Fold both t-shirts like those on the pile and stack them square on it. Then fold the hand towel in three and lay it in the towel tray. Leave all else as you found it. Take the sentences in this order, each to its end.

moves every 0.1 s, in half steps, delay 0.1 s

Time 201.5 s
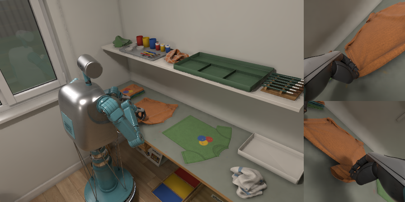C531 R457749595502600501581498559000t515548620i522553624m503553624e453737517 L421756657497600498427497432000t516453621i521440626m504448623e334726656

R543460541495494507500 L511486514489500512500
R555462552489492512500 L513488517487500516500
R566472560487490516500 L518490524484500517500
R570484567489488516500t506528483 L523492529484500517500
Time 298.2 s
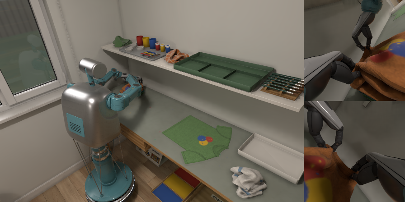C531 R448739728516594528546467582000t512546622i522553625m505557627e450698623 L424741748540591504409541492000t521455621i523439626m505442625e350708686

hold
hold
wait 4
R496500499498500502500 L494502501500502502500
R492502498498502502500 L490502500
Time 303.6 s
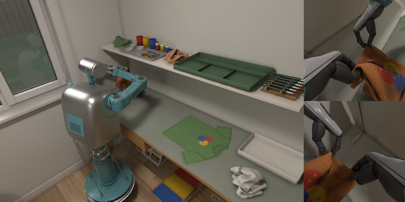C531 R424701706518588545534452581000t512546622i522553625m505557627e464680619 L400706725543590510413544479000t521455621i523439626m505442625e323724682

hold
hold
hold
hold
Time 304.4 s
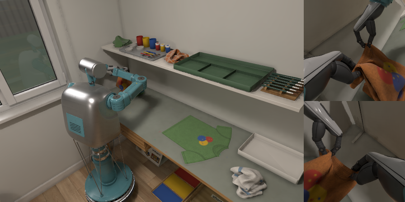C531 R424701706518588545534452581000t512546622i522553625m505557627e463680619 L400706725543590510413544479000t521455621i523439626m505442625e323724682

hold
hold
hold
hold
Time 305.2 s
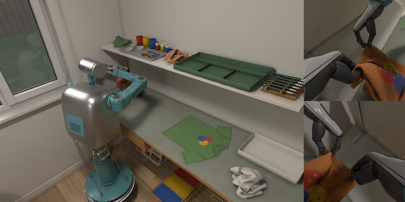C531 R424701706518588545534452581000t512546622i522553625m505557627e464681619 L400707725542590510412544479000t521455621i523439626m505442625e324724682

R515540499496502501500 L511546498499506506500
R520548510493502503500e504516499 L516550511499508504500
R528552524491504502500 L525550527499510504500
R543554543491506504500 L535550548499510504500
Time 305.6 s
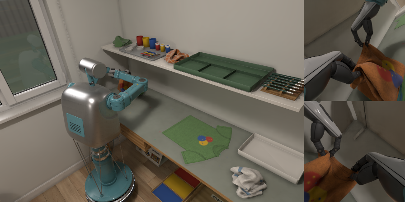C531 R427709706518589541535455582000t512546622i522553625m505557627e465684618 L403716725540591508410541483000t521455621i523439626m505442625e325727680

R550558555491506504500 L543552561499510504500
R550564559489506506500 L545554564499508504500
R540570555489506506500 L537556558502508502500
R534566547489508506500 L529552550502506502500
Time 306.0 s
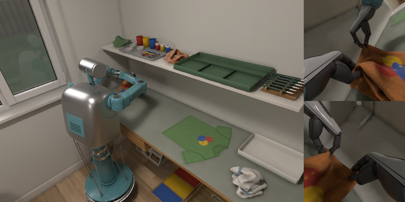C531 R436721716516593534540463583000t512546622i522553625m505557627e461689620 L411727736538593503408538490000t521455621i523439626m505442625e334722683

R528562542491508504500 L524548543501506504500
R524554533491508504500 L522540535501504504500
R519548526493508505500 L519534528501502504500
R513536517495506503500 L515524519501500504500
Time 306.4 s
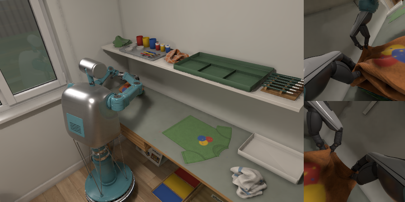C531 R441734725514596525546471584000t512546622i522553625m505557627e451694624 L417737745536593502407536494000t521455621i523439626m505442625e343714686

R508526510498504502500 L508512510501500504500
R505512505 L504506503
R502506502500502500500 L502502502
hold
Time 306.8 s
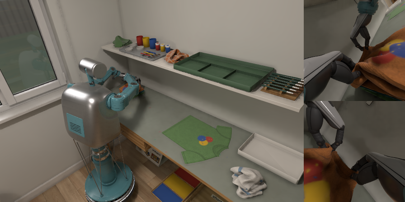C531 R443739727513596523550474583000t512546622i522553625m505557627e445695625 L419740747534594502406534495000t521455621i523439626m505442625e347709686

hold
hold
R504506501 L502504502
R506512501 L504510503
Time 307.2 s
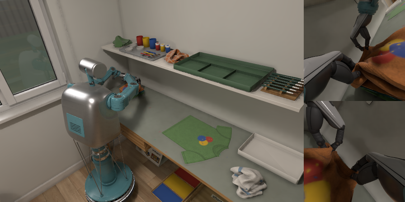C531 R443740728514596522550474582000t512546622i522553625m505557627e445695626 L419740747534594502406534495000t521455621i523439626m505443625e347709686

R507516504 L506512503
R507518504 L506512503
L504508503
hold
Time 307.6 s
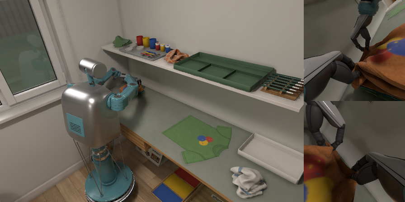C531 R444743728514597522550474582000t512546622i522553625m505557627e443696626 L420743748534594502406534495000t521455621i523439626m505443625e348707687

hold
hold
R504502501t508529483i498478488m499484491 L498500502t499473484i497527487m500512494
R504500503t505515493i498488494m499490494 L497498504t497487494i498517494m500506497
R506498503t504493501i500504499m500502497 L497498506t495510502i499501499m499495500
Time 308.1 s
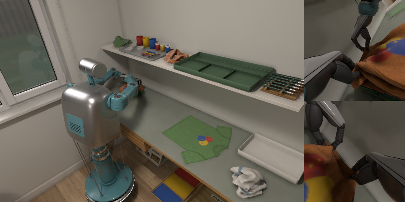C531 R445743728514596522550474582000t512546622i521553625m504557627e443697626 L420743748534594502406534495000t521455621i522439626m505442625e349707687

R507494504t504491503i501503501m502500499 L499496504t494511503m499497500
R507492505t505484503i501508501m501505499 L500492502t494517502i499495499m499492500
R503492507t503480502i500514500m501511500 L500490502t496521501i499487500m500489500
R501494504t502477500i500514500m500513500 Lt499515500i500490500
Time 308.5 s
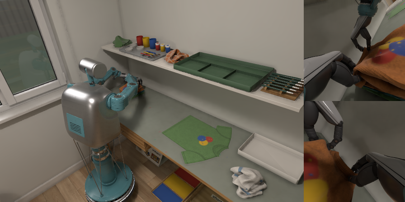C531 R446742729514597522550474582007t515537624i521558626m504559625e442696626 L420742749534594502406534495014t516467624i521438625m504438625e349706687

Rt501481499i500509500m500508500 Lt500505500
Rt500488499i500503500 L500500498t501499500m500499500
hold
Rt499499500 Lt501498500
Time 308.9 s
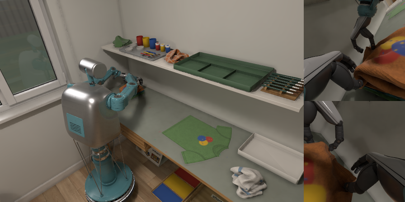C531 R446741730514597522550474582043t517513624i521571625m504571625e442695626 L419741749534594502406534495036t514479624i521428625m504428625e349705687

Rt499502500
Rt499504501
Rt499505501
Rt499505501
Rt499505500
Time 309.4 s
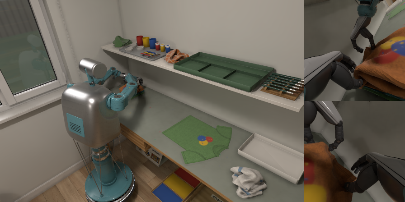C531 R446741730514596522550474582040t516516624i521571625m504571625e442695626 L419741749534594502406534495034t515477624i521428625m504429625e349705687

R504498503t500504500i500497500m500498500 L500496500t500501500
R509494508505498497500t500502500i500501500m500501500 L498488502500496498500
R512482511511496494500 L495478503501494496500m500499500
R513468509516496491500m500502500e532490494 L495464503501492494500
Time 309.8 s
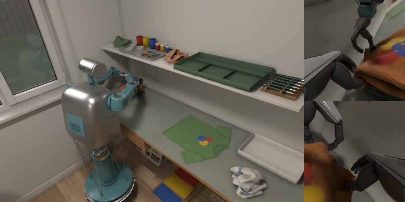C531 R447740730514596524550472582034t515521624i521570625m504570625e441695626 L419740749534594502406534494035t515478624i521428625m504429625e348706687

R510452500514494491500e549482487 L496448499501486494500
R508436481511494494500e569476481 L492438488501476494500
R505432466507494497500e576474474 L490438478499474494500
R501434462504496499500 L489442473501478494500
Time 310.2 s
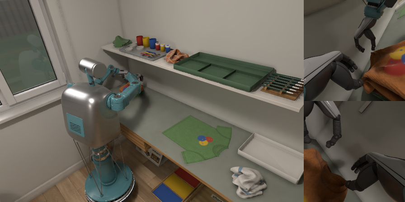C531 R449733731519593533545462581036t515521625i521572625m504572625e452692624 L418731749537593506408537487035t515478624i521428625m504428625e343713686

R498452469 L490458478501486496500
R499476485500498500500
hold
R500500500
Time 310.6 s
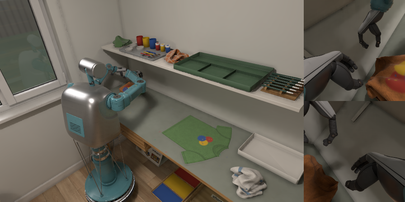C531 R449721724519591536542459581036t515521625i521572625m504572625e461688620 L416721744539591512412540474035t515478624i521428625m504428625e338718684

L500498500
hold
hold
Lt503499500i500496501
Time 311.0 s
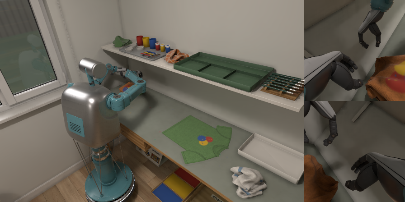C531 R449721724519591536542460581036t515521625i521572625m504572625e461688620 L416721744539591512412540474035t515478624i521428625m504428625e338718684

L500500500500498500500t526486498i501484501m500490502
Lt547466487i503455492m500471503
Lt547447470i504445481m500438490
Lt522439458i504454477m500440482
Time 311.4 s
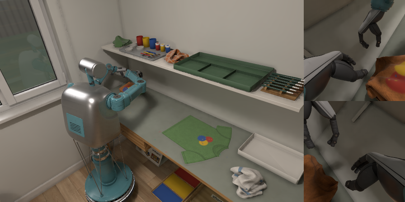C531 R449721724519591536542460581036t515521625i521572625m504572625e461688620 L416721744539591512412540474041t554457618i523396623m504406629e338718684

Lt494449461i503473480m501460481
Lt485471478m501484489
Lt489489493i501494493m500490490
Lt494497499m500493492
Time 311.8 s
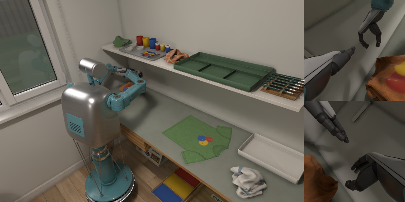C531 R449721724519591536542460581036t515521625i521572625m504572625e461688620 L416721744539591512412540474028t560399575i527359599m504353609e338718684

Rt503502500i500503500 Lm500495495
Rt526515498i501519500m500511502 Lt498499500
Rt547535486i502542493m500535503 Lt499499499
Rt547553470i504558478m500564489
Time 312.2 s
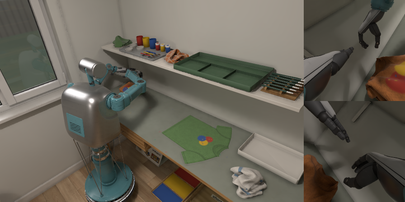C531 R449721724519591536542460581038t532529624i522585626m504580627e461688620 L416721744539591512412540474030t556397575i527357597m504346602e338718684

Rt522561458i504544478m500563477
Rt493550462m500541476
Rt485529479i501509492
Rt488512492i501507493m500506493
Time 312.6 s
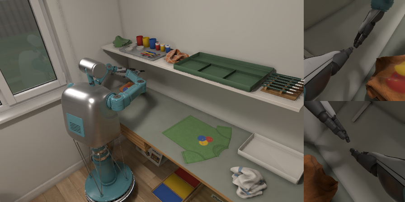C531 R449721724519591536542460581032t564597579i526637604m504650606e461688620 L416721744539591512412540474029t555396574i527357597m504346602e338718684

Rt495504498
R495506495t497502500 L494506497
R483516484500502500500i500501498 L482518490500496500500
R469530473500504500500 L469532484500490500500
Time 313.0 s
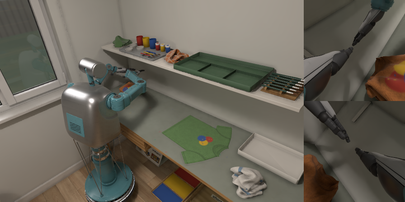C531 R449722723519591536542460581029t556604575i527643598m504653602e462688620 L416722744539591512412540473030t555396574i527357596m504346602e337719684

R458544463500506500500i500500499 L460544478500484500500
R457552461500508500500e496526499 L458552477500482500500
R462556466500508500500e492526500 L463554481500482500500
R470556474498508500500e487528502 L474556485500486500500
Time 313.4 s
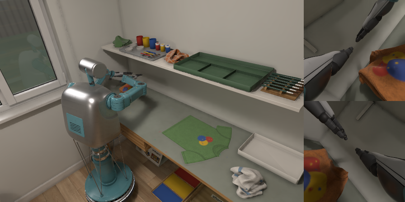C531 R440731716520591536546459579029t555604575i527643597m504653602e462693619 L407731740537591517416540464029t555396574i527357596m504346602e328729679

R480558480498506500500e487532502 L483558491500490500500
R484556487e488530500 L491558496
R488554489500502500500e488528498 L496556499500498500500
R491550492 L500550502500498500500
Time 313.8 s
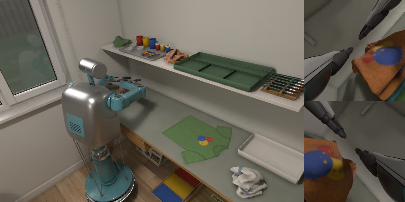C531 R436743712522591534549459577029t555604575i527643597m504653602e460700619 L404743738536591519419541458029t555396574i527357596m504346602e323737672

R496546497 L505544505
R502542502 L513538509
R503538505 L516536511
R503530505 L516530513
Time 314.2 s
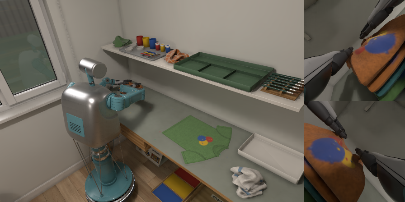C531 R436752712522591534549459577029t555604575i527643597m504653602e457705618 L405753739536591519419541458029t555396574i527357596m504346602e324739670

R505520505e493522495 L516522513
R506512503e495520495 L512512511
Re498512498 L507506504
hold
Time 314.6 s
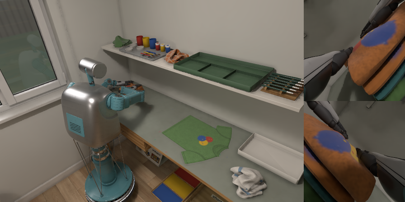C531 R436756712522591534549460577029t555604575i527643597m504653602e456709617 L408756742536591519419541458029t555396574i527357596m504346602e327738670

R500500500 L500500500
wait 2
R500504500 L500504500
R500508500 L500508500
R500510500 L500510500
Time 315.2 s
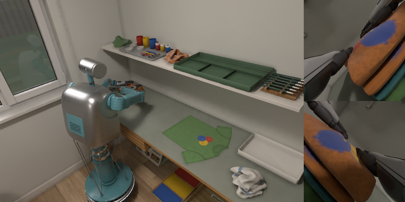C531 R437756712522591534549459577029t555604575i527643597m504653602e456710617 L408757742536591519419541458029t555396574i527357596m504346602e327738670

R500510500 L498510500
R498510500 L498510500
R498510500 L500510500t501500500
R500510498 L500512500
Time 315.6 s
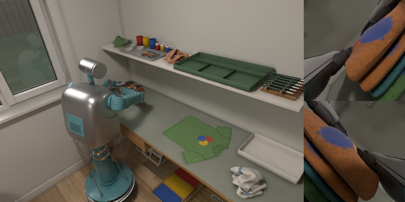C531 R436758712522591534549459577029t555604575i527643596m504653602e455711617 L408759742536591519419541458029t555396574i527356596m504346602e327739670

R500510498 L500512500
R500510500 L498510500
R500510500t500500499 L500510500t501501501
R500510500 L500508500i500500501
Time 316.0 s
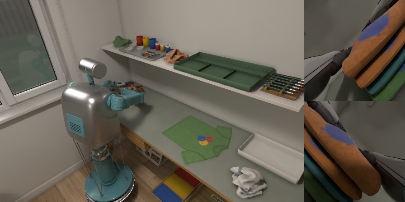C531 R436760712522591534549459577029t555604575i527643596m504653601e455712617 L408761742536591519419541458030t556396574i527356596m504346602e327739669

R500510500 L500508500t500501501
Ri500500501 Lt499500501
Rt501500501m501500501 Li499500500
hold
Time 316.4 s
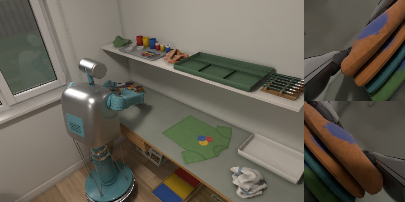C531 R436761712522591535549459577029t555604573i527644596m504654601e454712617 L408761742536591519419541458030t556396574i527355596m504346602e327739669

Lt500501501i500500499
Ri500498502m500499502 Lt501501501
Rt500499501 Lt500501501
Rt501499501m500498502
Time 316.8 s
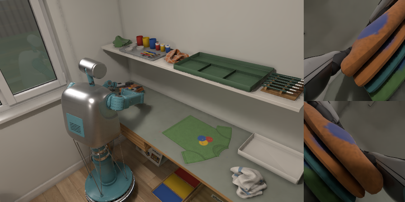C531 R436761712522591535549459577030t556604574i527644596m505654601e454713617 L408761742536591519419541458030t556396574i527356596m504346602e327739669

Rt500499501m500499500
Rm500499501 Li500499497
Rt500499501m500499501 Li500499497
Ri499498502 Li500499496
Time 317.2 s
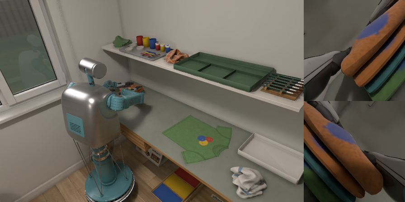C531 R436761712522591535549459577030t555604574i527644597m504654601e454713617 L408761742537591519419541458030t555396574i527356597m504346602e327739669

Li500498494
Rt501499501 Li500498494
Li500501500
Ri500499502 Li500502504
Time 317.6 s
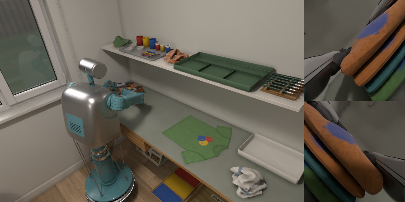C531 R436761712522591535549459577029t555604574i526643597m504654602e454713617 L408761742536591519419541458031t555396574i527355592m504346602e327739669

R500504498 L500502500
R500496498m500498502 L500494500i500501503
R500484498i500498501 L500484500i500501503
R500472498i500499500m500499501 L498472498i500500501
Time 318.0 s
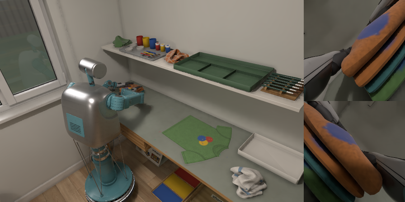C531 R436761712522591535549459577030t555604575i526643597m504653602e455712617 L408761742536591519419541458030t555396574i527356596m504346602e327739669

R498462498m500501500 L496462497500500500500t500500501
R494458497t500501500i500501499m500501499 L494456497
R493458496i500501499 L494454497t500499499
R493456496e507474505 L494456497
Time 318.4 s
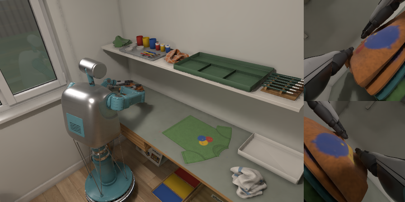C531 R436755712522591534549459577030t556603575i526642598m504653602e457710617 L407755741536591519419541458030t556397575i527356597m504346602e326738670

R493456495m500499500 L493456495t501500499
R492456486m500503496 L490458488t499500500
R490458478 L485458481t500501500
R486454467 L483458470t499500500
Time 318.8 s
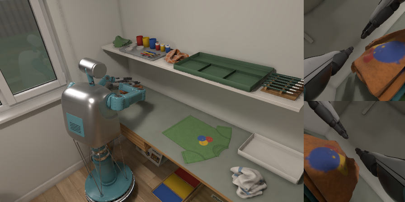C531 R434744710522591534549459577027t555604575i526643597m504649608e459705618 L406744740536591519419541458030t556396574i527356597m504346602e325736672

R484454456 L481454460
R482454446e524480494 L478456447
R480452435 L473456438
R479450422 L468456433498500502500
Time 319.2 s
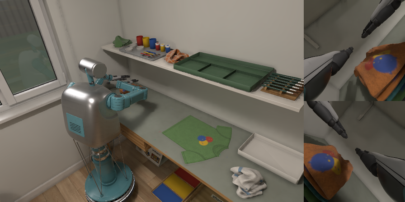C531 R431735701522591535549459577028t555604575i526643597m504650606e463702616 L402735731536591519419541458030t555396574i527356597m504346602e320737671

R480450417 L466456432
R480460427e513484494 L471462441
R482472446 L478472455
R489486471 L489486475
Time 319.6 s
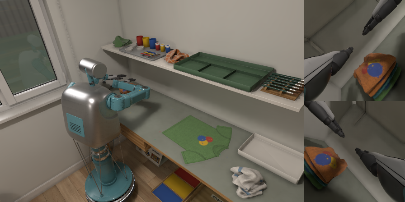C531 R426724685521591535549459577028t555604575i526643597m504650606e468699614 L395726718536591519419541457030t555396574i527356597m504346602e313738669

R496496491
hold
R500500500498500500500
R500500500
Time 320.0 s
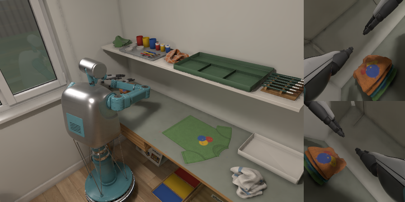C531 R425723681522591534549459577028t555604575i526643597m504650606e468698614 L394724714535592519419540457030t555396574i527356597m504346602e312738669

hold
Lt505502502i500502503m500501501
Lt520521513i498511512m500508507
Lt520550531i496520518m500520515
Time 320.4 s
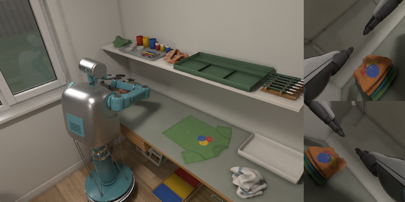C531 R425723681522592534549460577028t555604575i526643597m504650606e468698614 L394724714535592518419540457031t559398576i527357598m504348603e312738669

Lt495577544i496528520m500535519
Lt452589536i497525515m500533514
Lt447566519i498518509m500522507
Lt459538502i499509504m500512502
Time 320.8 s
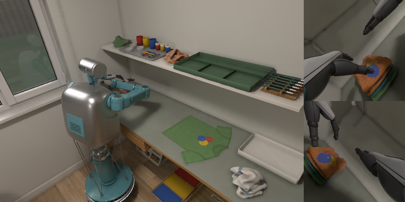C531 R425723681522592534549460577028t555604575i526643597m504650606e468698614 L394724714535592518419540457085t546487625i522388622m504385624e312738669

Lt481517497
Lt491507498
hold
Rt507495502i500497504m500503497
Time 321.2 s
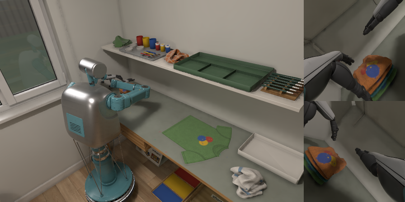C531 R425723681522592534549460577028t555604575i526643597m504650606e468698614 L394724714535592518419540457096t516512623i521394624m504393625e312738669

Rt522473516i498487514m500495504
Rt518444534i496475521m500481513
Rt488419545i495468522m500466518
Rt442411532m500467512
